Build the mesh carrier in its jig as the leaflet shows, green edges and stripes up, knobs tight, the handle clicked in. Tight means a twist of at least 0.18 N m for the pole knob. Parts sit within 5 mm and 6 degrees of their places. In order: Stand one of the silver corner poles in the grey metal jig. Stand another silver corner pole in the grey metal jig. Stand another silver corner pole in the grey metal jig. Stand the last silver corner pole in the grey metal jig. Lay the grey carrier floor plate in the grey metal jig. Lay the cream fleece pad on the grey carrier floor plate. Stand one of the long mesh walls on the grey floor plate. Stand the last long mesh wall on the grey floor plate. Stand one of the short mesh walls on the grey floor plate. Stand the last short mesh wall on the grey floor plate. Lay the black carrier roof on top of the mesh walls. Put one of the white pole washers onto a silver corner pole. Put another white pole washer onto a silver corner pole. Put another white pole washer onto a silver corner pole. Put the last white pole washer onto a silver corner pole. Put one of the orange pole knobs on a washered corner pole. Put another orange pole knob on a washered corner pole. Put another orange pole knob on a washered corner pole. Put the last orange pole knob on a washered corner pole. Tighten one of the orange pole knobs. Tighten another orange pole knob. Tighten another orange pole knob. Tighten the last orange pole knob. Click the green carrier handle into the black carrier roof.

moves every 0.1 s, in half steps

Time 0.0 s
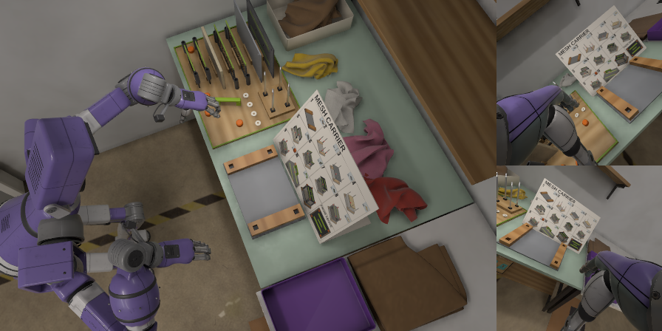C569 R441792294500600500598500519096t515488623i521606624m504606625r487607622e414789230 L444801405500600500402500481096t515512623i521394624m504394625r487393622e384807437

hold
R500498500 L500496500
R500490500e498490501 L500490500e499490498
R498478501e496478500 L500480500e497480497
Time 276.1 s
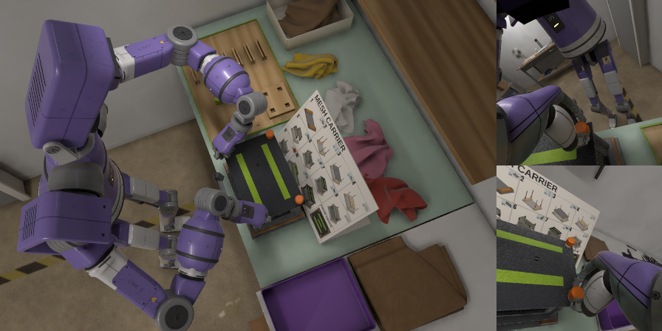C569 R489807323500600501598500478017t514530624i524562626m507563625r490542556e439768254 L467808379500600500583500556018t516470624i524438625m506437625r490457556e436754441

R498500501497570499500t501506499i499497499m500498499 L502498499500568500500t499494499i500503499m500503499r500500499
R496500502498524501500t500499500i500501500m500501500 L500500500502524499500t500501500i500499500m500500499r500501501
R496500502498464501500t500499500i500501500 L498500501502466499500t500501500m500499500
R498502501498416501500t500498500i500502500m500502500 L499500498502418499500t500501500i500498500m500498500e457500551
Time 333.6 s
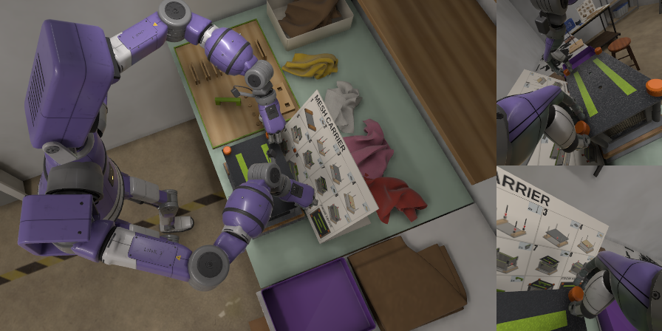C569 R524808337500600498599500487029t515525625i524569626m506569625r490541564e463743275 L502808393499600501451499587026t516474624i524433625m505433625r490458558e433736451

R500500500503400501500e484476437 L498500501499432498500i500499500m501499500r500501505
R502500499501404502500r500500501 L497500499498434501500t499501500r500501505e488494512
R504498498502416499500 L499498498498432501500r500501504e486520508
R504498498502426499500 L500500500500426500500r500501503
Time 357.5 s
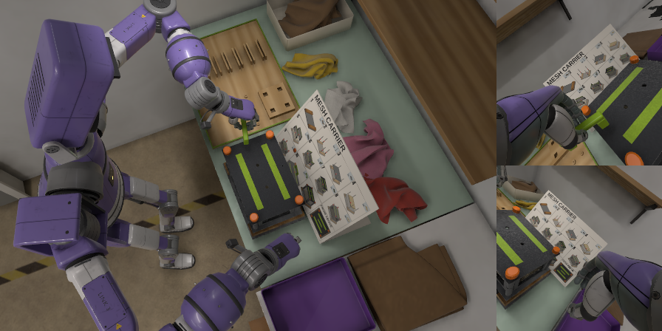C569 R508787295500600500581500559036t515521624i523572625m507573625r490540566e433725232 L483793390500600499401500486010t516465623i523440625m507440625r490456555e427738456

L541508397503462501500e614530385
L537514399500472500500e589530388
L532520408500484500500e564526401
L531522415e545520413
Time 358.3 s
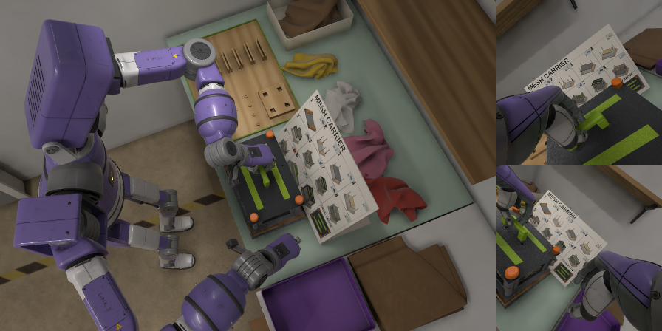C569 R508787294500600500581500559036t515521624i523572625m507573625r490540566e433725232 L495800359500600500407500464010t516465623i523440625m507440625r490456555e451747423

hold
L500500500
hold
L501504497499502498500
L501508491498506496500
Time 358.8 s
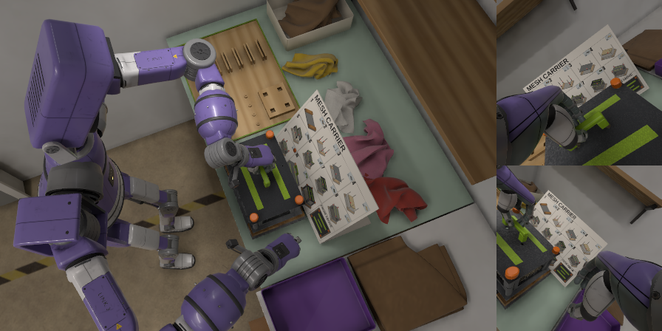C569 R508787295500600500581500559036t515521624i523572625m507573625r490540566e433725232 L495801358501600500406501465010t516465623i523440625m507440625r490456555e451747423

L501508491498506496500t501475490i499512496
L502506495
L501506497
hold
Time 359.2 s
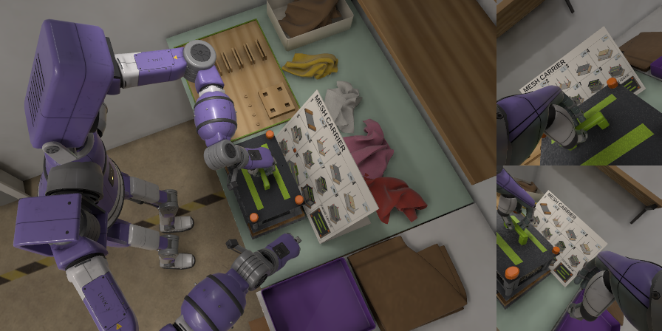C569 R508787295500600500581500559036t515521624i523572625m507573625r490540566e433725232 L495802357502600499406502467010t515465624i524440625m507440625r490456555e451748422

L500504500t501477490i498510496m499512494
L500506500t500478491
L500508500t500479492i499509497m499511495
L499510498
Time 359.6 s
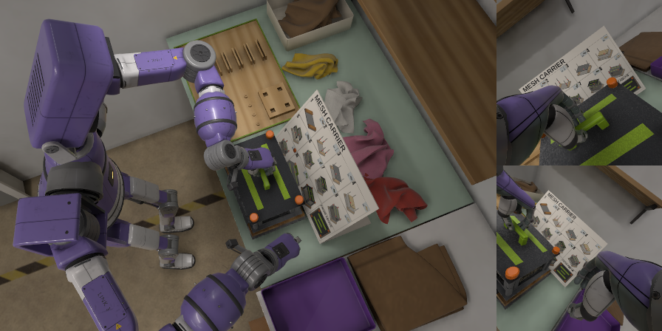C569 R507787295500600500581500559036t515521624i523572625m507573625r490540566e433725232 L495803357502600499406502467010t515465624i523440625m507440625r490456555e451749422

Lt501476490i499511496m498512494
hold
hold
Lt502475489i498512496m500513494
L500508500t503473488i498513495m500514493
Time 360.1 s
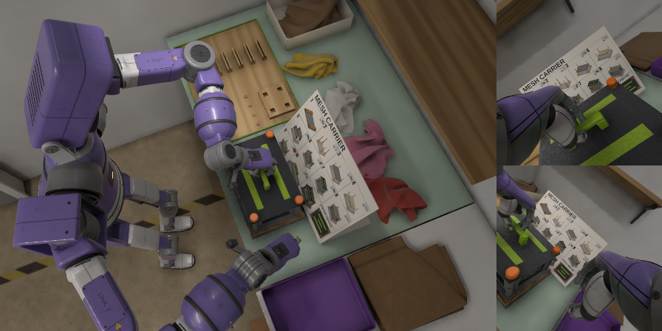C569 R507787295500600500581500559036t515521624i523572625m507573625r490540566e433725232 L495803357502600499406502467010t515465623i524440625m506440624r490456555e451749422

L500506500t503472487
L500500500t503473488
L499496498
L501492497
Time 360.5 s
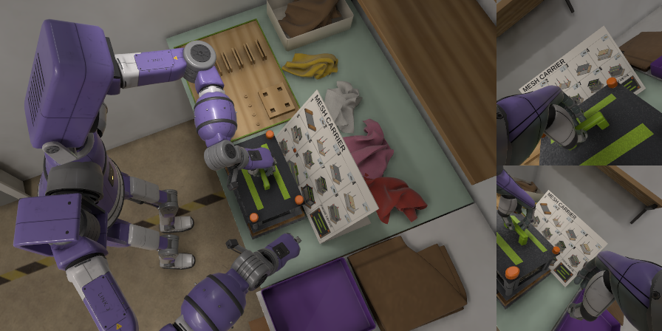C569 R508788295500600500581500559036t515521624i523572625m507573625r490540566e433725232 L495803357502600499406502467010t515465624i524440625m506440624r490456555e451749422

L501492497
Lt502475489i497512496m499513494
hold
hold
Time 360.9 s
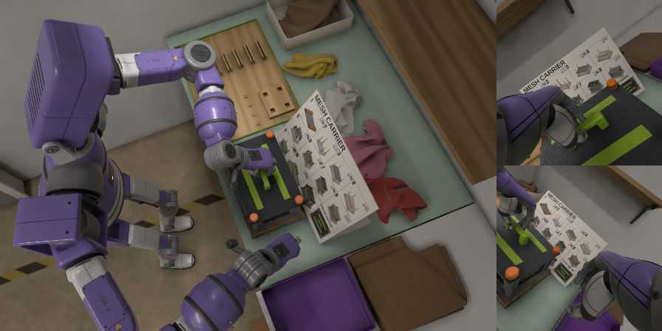C569 R508787295500600500581500559036t515521624i523572625m507573625r490540566e433725232 L495802357502600499406502467010t515465623i523439625m506440625r490456555e451748422

L500500504500496500500t502476490i498512495
L499502507500492500500
L501504506
L499506503
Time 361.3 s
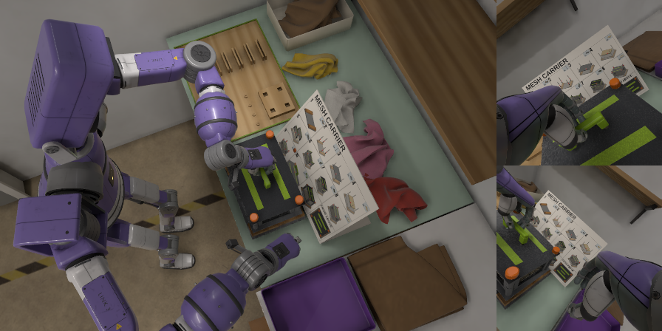C569 R508787295500600500581500559036t515521624i523572625m507573625r490540566e433725232 L495802358502600499407502464010t515465624i523439625m505440625r490456555e451749422

L500506500t502475489i499513495
L500506500t502474488
L500506500
L498506501
